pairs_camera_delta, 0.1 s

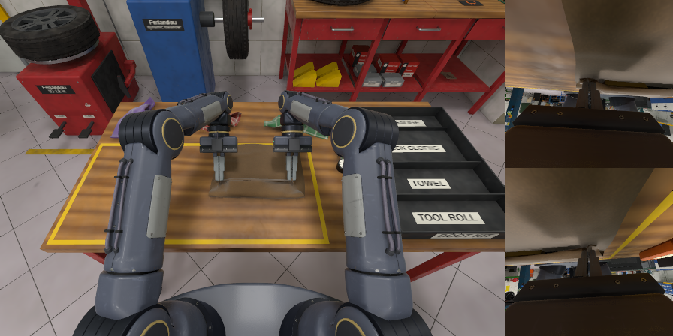R 120 25 723, 0 100 6, 100 0 0, 3. L -101 26 726, 1 100 5, 100 -1 0, 2. Base. Head 0 52. Camera 615, 0 -61 -79

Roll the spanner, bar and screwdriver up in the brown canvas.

R: position x=+1 y=+2 z=+3 rotation rx=+0.0 ry=+0.1 rz=-0.1 grip=+2 | L: position x=-1 y=+1 z=+3 rotation rx=+0.5 ry=-0.4 rz=+0.3 grip=-2 | base forward=+0 left=+0 turn_left=+0.0
